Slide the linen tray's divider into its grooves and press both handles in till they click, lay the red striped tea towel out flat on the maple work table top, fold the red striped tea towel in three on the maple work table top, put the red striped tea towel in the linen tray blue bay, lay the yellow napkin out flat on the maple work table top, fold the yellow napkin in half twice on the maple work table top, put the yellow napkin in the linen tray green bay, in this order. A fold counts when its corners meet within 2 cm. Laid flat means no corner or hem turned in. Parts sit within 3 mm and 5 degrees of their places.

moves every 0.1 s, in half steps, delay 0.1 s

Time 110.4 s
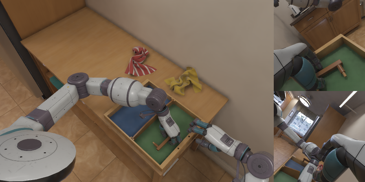C554 R562709347454577544444436553040t521528653i530588655m506588655e564754235 L542771371502600498429503570027t521467653i530419654m506420654e422738432

Li500504500m500505500
Lt500496500i500504500m500505500
Lt500496500i500504500m500505500
Lt500496500i500504500m500505500
Lt500495500i500504500m500505500
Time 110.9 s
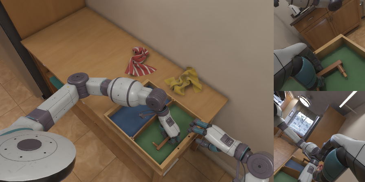C554 R562709347454577544444436553040t521528653i530588655m506588655e564754235 L542771371502600498429503570016t521463653i530425654m506427654e422738432

Lt500495500i500504500m500502500
Lt501500500i500504500m500500499
Lt500497499i500501500m500502499
Lt501489497i500505498m500505498
Lt502480494i500510496m500507498
Lt503474491i500514494m501509496
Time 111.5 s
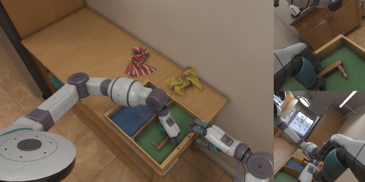C554 R562709347454577544444436553040t521528653i530588655m506588655e564754235 L542771371502600498429503570012t521461653i530428654m506429654e422738432

hold
Lt502476492
L500498500
L498494501
L498486501
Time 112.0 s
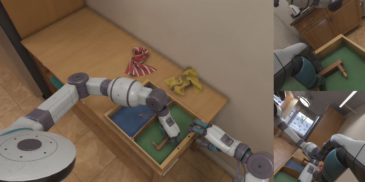C554 R562709347454577544444436553040t521528653i530588655m506588655e564754235 L542770371502600498429503570010t521460653i531429654m506429654e422738432

L499480503
L499472503
L500466504
L497454508
R501500502 L496446510
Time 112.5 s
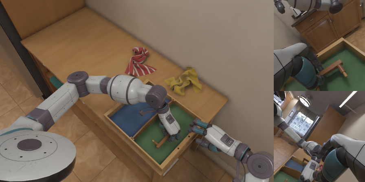C554 R562709347454577544444436553040t521528653i530588655m506588655e564754235 L542764372502600498429503570010t521460653i531429654m506429654e422736433

L496438510
L496438512e503464507
L500442515496500495500
R500500500 L499446518490500491500
R499500503 L499454520483500485500
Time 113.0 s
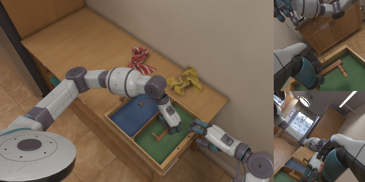C554 R562709347454577544444436553040t521528653i530588655m506588655e565754236 L541749375504600496429506570010t521460653i531429654m506429654e422729435

R496500506501500502500 L503460523479500480500
R490502513501500504500 L503466525478498477500
R482506520504500505500 L504468522478498477500e462536502
R476508527507500508500 L504468520478500477500
R471506529508500510500 L504466522478500477500
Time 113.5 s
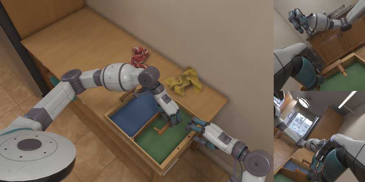C554 R559709351451574547447432551040t521528653i530588655m506588655e563757238 L542738380524595478432532566010t521460653i531429654m506429654e413737436

R470508532508500510500 L504468522476500477500
R470508533507500508500 L504468522475498476500
R470508533507500508500 L504468520477498475500
R473506530507500508500 L504470520478498477500
R478506526507500508500 L504474516482500481500e489532489
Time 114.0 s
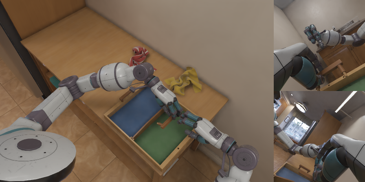C554 R552711358446568551451426547040t521528653i530588655m506588655e561762242 L544730384540583462440555558010t521460653i531429654m506429654e409746434

R486506519 L504484509487500488500
R493504509503500503500 L501492504
R497502503 L500498500
L500498500499500498500
hold
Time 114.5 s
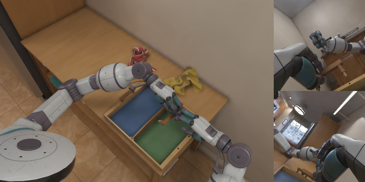C554 R549712362444564553454423544040t521528653i530588655m506588655e559766245 L545726386546577456444564553010t521460653i531429654m506429654e407751432

hold
R495506504t500502500i500498500m500499500
R490516508501500502500t501506499i500496499m500498499
R482528514501498504500t500501500i500499500m500499500
R477538518502498506500t500505499i500497499m500498499
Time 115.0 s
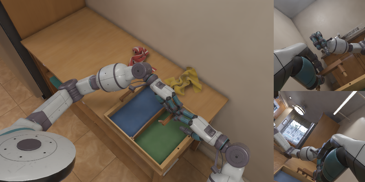C554 R548714363444564553454423544035t522531653i530586654m506587654e558767245 L545726386547576455445565553010t521460653i531429654m506429654e407752432

R474540521502498506500t500499500i500501500m500499500
R474536521502498506500t500501500i500499500
R477528518t500498501i500501501e488518503
R481522516t500498501
R484516513
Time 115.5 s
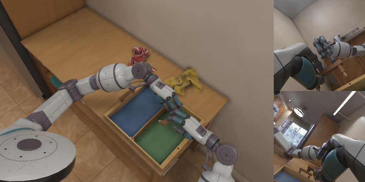C554 R542722368441561553456421542035t521531653i530586655m506586654e554775247 L545727386547576455445564553010t521460653i531429654m506429654e407752432

R483514516
R484514515 Lt503476492
R486516512
R488514509
R492510507
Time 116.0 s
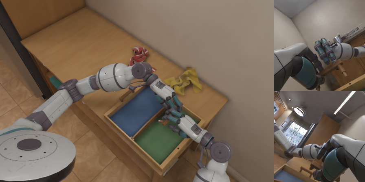C554 R538726371441561553456421542036t521530653i530586655m506586654e552777249 L545726386547576455445564553010t522460653i531429654m506429654e407752432

R496504506
hold
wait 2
Rt500504500i500495500m500497501
Rt500506500i500494500m500496501
Ri500493500m500495500
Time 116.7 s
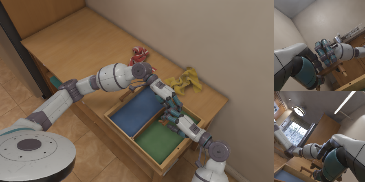C554 R537727372441561553456420542035t521530653i530585655m506586654e551778249 L545726386547576455445565553010t522460653i531429654m506429654e407752432

Rt500505500i500493500m500494500
Rt500504500i500493500m500494500
Rt500504500i500493500m500494500
Rt500505500i500493500m500494500
Rt500505500i500493500m500494500
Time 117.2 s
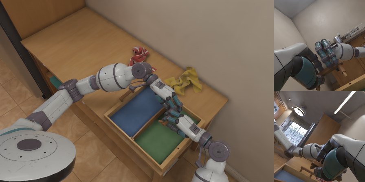C554 R537727372441561553456420542017t522538653i529574655m506577655e551778249 L545726386547576455445565553010t522460653i531429654m506430654e407752432

Rt500500499i500498499m500494500
Rt500500499m500494499
Rt501509497i500492497m500498498
Rt502522494i500485495m500496497
Rt503532489i499479492m500492495
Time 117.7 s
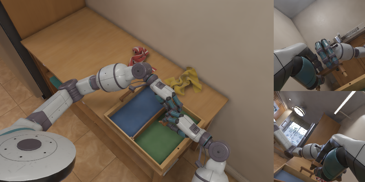C554 R537727372441561553456420542012t521538653i530570655m506571655e551778249 L545727386547576455445564553010t522460653i531429654m506430654e407752432

Rt503533488i499477491m500490495
hold
Lt502482494i499510496m500506497
Lt501494498i500503499m500502499
Rt504532488 Lt500501500i500499500m500499500
hold
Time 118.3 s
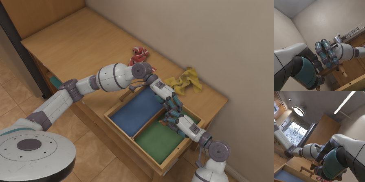C554 R537727372440561553457420542010t521540653i530570655m505571654e551778249 L545726386547576455445565553011t522461653i531428654m506429654e407752432

Li500499500m500499500
Lt500501500i500499500m500499500
Lt500503500i500497500m500497500
R500500500502500499500 Lt500507500i500492500m500491500
Lt500509500i500489500m500487500
R500500500 Lt500509500i499488500m500487500
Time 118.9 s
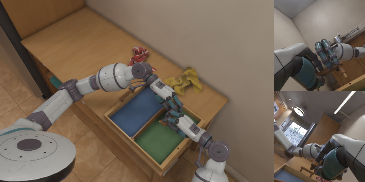C554 R537727372441561553456420542010t521540653i530570655m505571654e551778249 L545726386547576455445565553020t521465653i531424654m506424654e407752432

Lt500505500
hold
hold
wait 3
L496494501
L491488506
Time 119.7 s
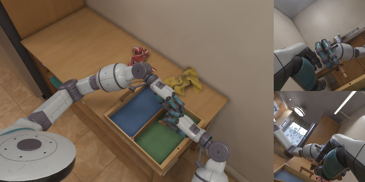C554 R537727372441560553456420542010t521540653i530570655m505571654e551778249 L545726386547576455445565553041t521473653i530412654m506411655e407752432

L487480512
L483476516
L481472516
R500500500499500498500 L483470516
R503502497496500495500 L488476513
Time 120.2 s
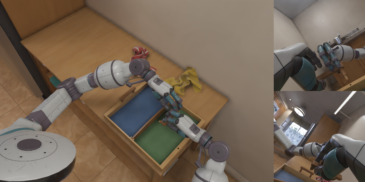C554 R537727372441560553456420542010t521540653i530570655m505571654e551778249 L541722388547576456445564553041t521473653i530412654m506411655e405749433

R507504495492500490500 L491482510
R512508491485500484500 L494490507
R514512488481500480500
R516512485478502477500 L499496503
R517512484478502477500 L498496501
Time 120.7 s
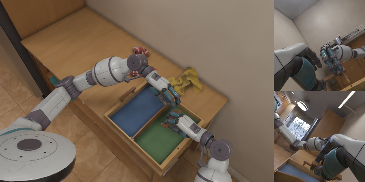C554 R540729370449572546447431550010t521540653i530570655m505571654e557769246 L539717391547576455445565553041t521473653i530412654m506411655e404748434

R518510486478500477500 L498496501503500501500
R518512486478500477500e531446492 L501500502503500503500
R517512489479500474500 L503502501507500506500
R516512487479502474500 L504504499507500508500
R516510487477502475500 L504504499507500508500
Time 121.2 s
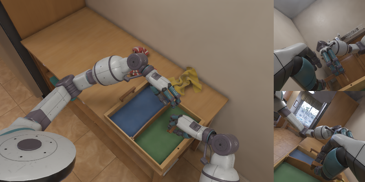C554 R545733366464587532437451560010t521540653i530569655m505571654e563759245 L539717391545578457443562554041t521473653i530412654m506411655e405746435

R516512487478502477500 L504504500507500508500
R514512488478500477500 L504504500508500510500
R514514488478500477500 L504506499508500510500e506472509
R516514487479500474500 L504504499507500508500
R514514488480500476500 L504504499507500508500
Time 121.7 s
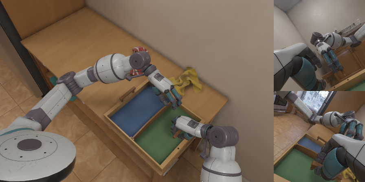C554 R549737362483597515430478568010t521540653i530569655m505571654e568749246 L540719391539584463439554558041t521473653i530412654m506411655e407740436

R513516488480500478500 L504502499509500507500
R513520488484500483500 L504504500509500507500
R511528489491500488500 L504504500507500508500
R508532493496500495500 L506504498508500510500
R506534493 L505504496508500510500
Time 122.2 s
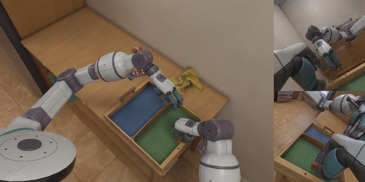C554 R553742359500600500428500570010t521540653i530569655m505571654e570744248 L541720391533589468436546562041t521473653i530412654m506411655e410735437

R505534496 L506504498507500508500
R505530496t505532488 L504504500507498506500
R503522497 L503504501506500504500
L500502500503500503500
hold
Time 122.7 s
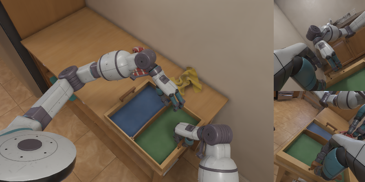C554 R555750357500600500428500570010t521540653i530569655m505571654e568747245 L542721391527593474433538564041t521473653i530412654m506411655e412731438

hold
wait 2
R500502500501502502500
R501504502501504504500
R500504500501504504500
R500504500501504504500
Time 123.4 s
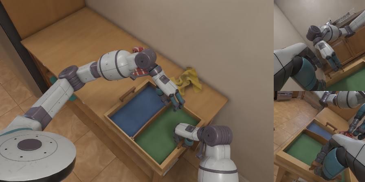C554 R555750357499600500429499570010t521540653i530569655m505571654e568748244 L542721391527593475433537564041t521473653i530412654m506411655e413730438

R498504501501504504500
R501506502
R501508502e500496494
R500510500
R500508500
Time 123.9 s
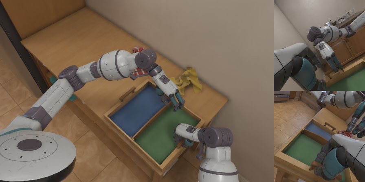C554 R555752358496600501431497572010t521540653i530569655m505571654e568748242 L542721391527593475433537564041t521473653i530412654m506411655e413730438

R499508498
R502508499
R502510499
R500508500
R500506500
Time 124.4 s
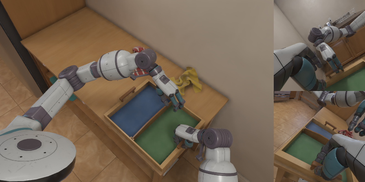C554 R555754358496600501431497572010t521540653i531569655m505571654e567749241 L542721391527593475433537564041t521473653i530412654m506411655e412730438

R500504500
hold
hold
L510506492503500503500t500497500m500502500
L520514486505500507500t500494500i500504500m500505500
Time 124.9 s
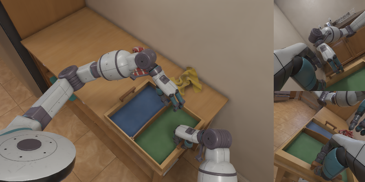C554 R555755357496600501431497572010t521540653i531569655m505571654e567749241 L542721391527593475433537564041t521473653i530412654m506411655e412730438

R502502499 L537526470511500511500t500494500
L551538460514500514500t500495500m500505500
L560546450517500517500t500496500i500504500m500505500e574466479
Rt506533488i498477490m501491496 L563548449518500519500t500496500m500505500
L565548448518500519500t500496500i500504500m500505500
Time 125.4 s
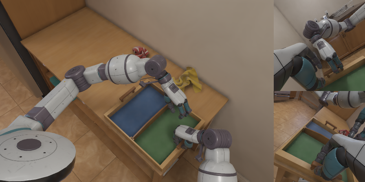C554 R555755357496600501431497572010t521540653i530569655m505571654e567749241 L552730383516598485430522568027t521465653i530417654m506419655e428724433

L564548451518500519500t500496500i500504500m500505500
Ri504479492 L556544458517498515500t500496500i500504500m500505500
L545540467513498510500t500496500i500504500m500505500
L528538478507500506500t500496500i500504500m500505500e529496482
Ri499476490m501490496 L516534487t500496500i500504500m500505500
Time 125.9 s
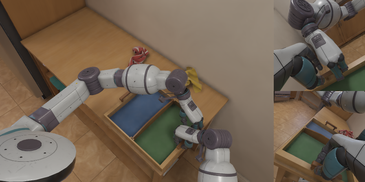C554 R555755357496600501431497572010t522541653i530570656m506572654e567749241 L564740373503600497428504569015t522460653i530423654m506426655e443720425

L510530492502500499500t500496500i500504500m500505500
L508528493t500495500i500504500m500505500
L506522493t500495500i500504500m500505500
L505516496t500495500i500504500
Lt500495500i500504500
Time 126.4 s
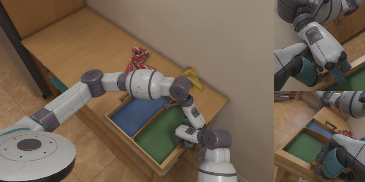C554 R555755357497600501431497572010t523540654i531570656m506572655e567749241 L567748370502600498428503569001t522453653i530429654m506434655e446723423

Rt503532487i498476489 L502502499i500504500
Li500505500
Lt500497499i500502499m500502499
Lt500490497i500506498m500504499
Lt501484494i500508496m500505497
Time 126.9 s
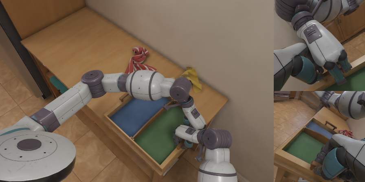C554 R555755357497600501431497572010t523540654i531569656m506572654e567749241 L568749370502600498428503569000t522450654i530433655m506435655e446723423

L500502500t502476490i499514494m500507496
R500502500 Lt502481492i499512495m500505497
L500504500t503479491i499514494m500505497
R500504500 L500506500
R500506500 L500510500
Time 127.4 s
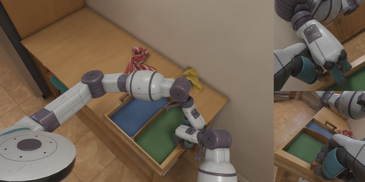C554 R555755357497600501431497572010t523540653i531569655m506572654e567749241 L568749370502600498428503569000t521445652i530434654m505438653e446723423

R500508500 L500510500m501505498
L500510500
R500510500 L503510501
R500512500 L503510501
R500514500 L502512499
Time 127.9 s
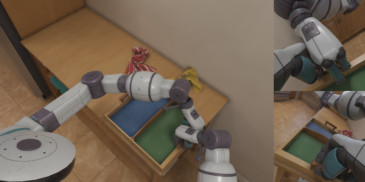C554 R555755358497600501431497572010t522540653i531569655m506572654e567749241 L568751370502600498428503569000t521445652i530433654m506438653e446724423

R500516500 L500514500
L500518500
R500518500 L502520499
L502522499
R500520500t503532488i498478491
hold
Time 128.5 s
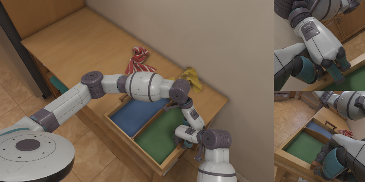C554 R555755358497600502431497572010t522540653i529569655m506571654e567749241 L567751370503600499428503569000t520445652i530433654m506438653e446725423

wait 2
R502518499 L502514499
R502516499 L503502501
R502514499 L501486502e499486503
R502512499 L499470503t503481492
R502510499 L492456507497500497500t502491496i500506497m500497499
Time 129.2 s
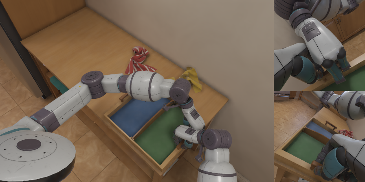C554 R555755358497600501431497572010t522540653i529570656m506571654e567749241 L567750371502600498428503569000t521445652i530433654m506438653e446724423

R502508499 L484458515496500495500t501513501i500490500m500483503
R500506500 L467456530490500491500t501524502i500483501m499478502
R500504500 L451456543486500486500t501524502i500485501m500482501e433514538
R500502500 L440454550483500483500t500518501i500486501m500487500
R500500500 L438454551483500483500i500493500m501493500
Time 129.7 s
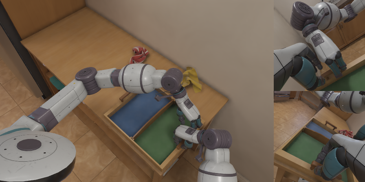C554 R555755358496600501431497572010t522540653i529570656m506572655e567749241 L560738377510599491428513569028t522466654i530418655m505417655e438723428

R500498500 L438456551483500483500
R500496500 L440460550483500483500e421528528
L450466542486500486500
L463476530487500490500
L482488514
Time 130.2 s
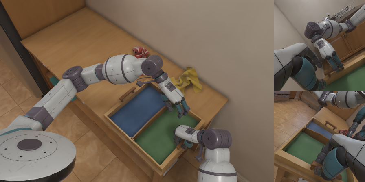C554 R555755358496600501431497572010t522540653i529569656m506571655e567749241 L547728388524595479431532565039t522472653i530412655m506412655e418729436

R500496500
L500500500
hold
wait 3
R500492500
hold
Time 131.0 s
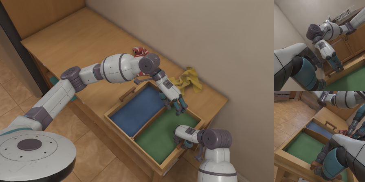C554 R555755358496600501431497572010t522540653i529570656m506572655e567749241 L545727389525594476432534565039t522472653i530412655m506412655e415731437

hold
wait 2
R499498498
hold
R499500498
hold
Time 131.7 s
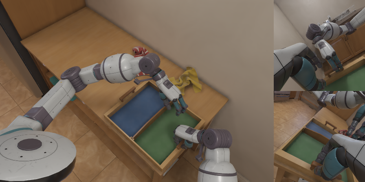C554 R555755358496600501431497572010t522540653i529570656m506572655e567749241 L545727389525594476432534565039t522472653i530412655m506412655e415731437

R500500500
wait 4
R500500500
hold
hold
Rt501517496i500488496m500495498
Rt501500500i500499500m500499500
Rt500499500i500501500m500501500
hold
Rt500500499i500501499m500501499
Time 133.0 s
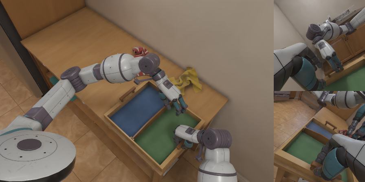C554 R555755358496600501431497572014t522538654i529571656m506573655e567749241 L545727389525594476432534565039t522472653i530412655m506412655e415731437

Rm500501500
Rt500496500i500505500m500505500
Rt500493500i500512500m500508500
Rt500491500i500514499m500510500
Rt500491500i501512499m500511500
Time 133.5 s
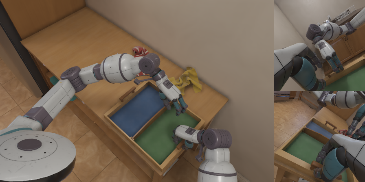C554 R555755357496600501431497572026t521533653i529579655m506579655e567749241 L545727389525594476432534565039t522472653i530412655m506412655e415731437

hold
Rt500498500
Rt500501500
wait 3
R500498500 L500500500500496500500t500502500i500498500m500498500
R500492500 L499500503500490500500t500504500i500497500m500497500
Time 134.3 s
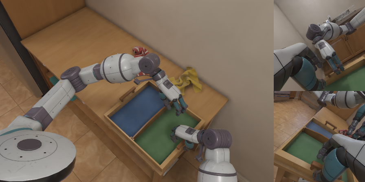C554 R555755357496600501431497572040t521528653i530588655m506588655e567749241 L545727389525594476432534565039t522472653i530412655m506412655e415731437

R500484500 L498500505500480500500
R502478499 L497500510499472503500t500502500
R502474499 L497502510499468503500
R502472499 L497502510499466503500e467480513
R501472502 L499502507501464502500
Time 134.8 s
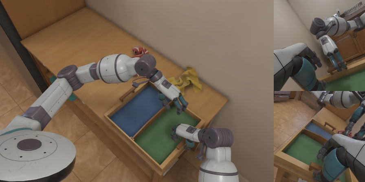C554 R555751357497600501431497572040t521528653i530588655m506588655e568748242 L545727391527594481421533551046t521475653i530409655m506409655e410730438

R501472502 L499500509501464502500
R501472502 L499502507498464501500
R503472503t500499500i500501500m500501500 L499502509498464501500
R506476509t500497500i500503500m500503500 L499504509501464502500
R509480516500498500500 L501502508501464504500
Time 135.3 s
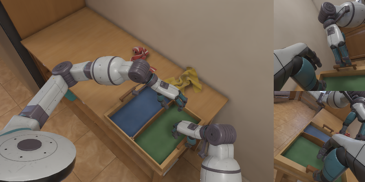C554 R555744358496600501431497572040t522528653i530588655m506588655e569745245 L545728393530595488408532524046t521475653i530409655m506409655e404725441

R514488525 L499502509499464503500
R518490534500496500500 L499502507499466503500e503486501
R522494539500496500500 L499504509501466502500
R523494540500494500500 L499502509501464502500
R523494540502494499500 L499504509499464503500
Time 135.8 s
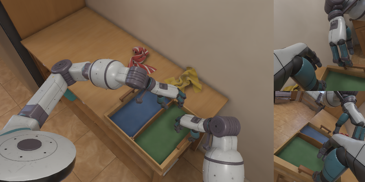C554 R559740365496600501429497570046t521525653i530591655m506591655e570743256 L545728396530595498405530492046t521475653i530409655m506409655e405723441

R521494541 L501502508501464504500
R523494540502496499500 L502502510501464504500
R522494539500496500500 L502502510501464504500
R522494539499494498500 L499502509499464503500e530486494
R520492539501494497500e501480540 L501502508500464504500
